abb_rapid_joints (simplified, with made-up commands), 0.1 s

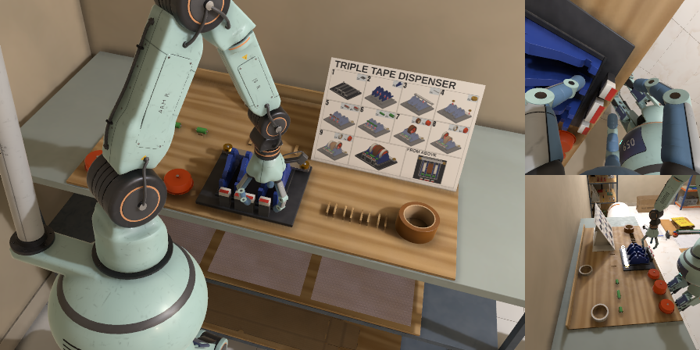R joints 35 17 136 11 22 133, 254 -196 96, -1 0 -100, -100 -4 1, 76, tips 0 -52 147, 37 21 147, -37 21 147. Torso joints 280. Base. Camera -612 -445 1035, 69 21 -69, 32 -95 3
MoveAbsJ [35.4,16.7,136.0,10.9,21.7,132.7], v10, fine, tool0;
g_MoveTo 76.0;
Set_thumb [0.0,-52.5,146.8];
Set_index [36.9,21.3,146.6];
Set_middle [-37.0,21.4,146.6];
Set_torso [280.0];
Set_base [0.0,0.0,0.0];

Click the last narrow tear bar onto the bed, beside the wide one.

MoveAbsJ [35.3,17.7,136.1,11.5,20.6,132.2], v40, fine, tool0;
g_MoveTo 58.5;
Set_thumb [0.0,-43.5,146.8];
Set_index [28.0,16.3,146.6];
Set_middle [-28.0,16.4,146.6];
